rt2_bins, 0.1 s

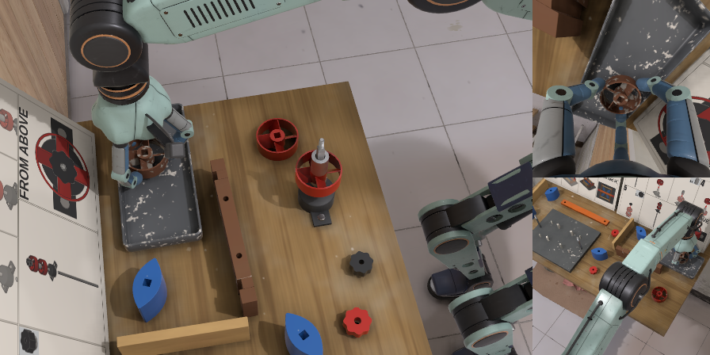R 643 -68 890, 0 0 -100, 100 -3 0, 52, tips 0 -34 146, 28 16 146, -31 17 146. Base. Camera 590 464 1684, -10 -50 -86, -97 22 -1

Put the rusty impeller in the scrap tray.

0 128 128 126 128 128 128 189 128 128 128 128 128 128 128 128 128 128 128 128
